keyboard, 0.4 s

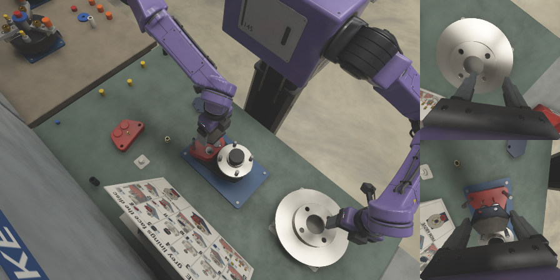R 44 723 380, 0 100 1, 70 0 71, 85. L 412 757 92, 0 100 0, 90 0 -43, 58. Base. Camera 888, 4 90 44, 100 -5 0

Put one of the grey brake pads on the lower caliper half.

R> a1 f22 q1 x10
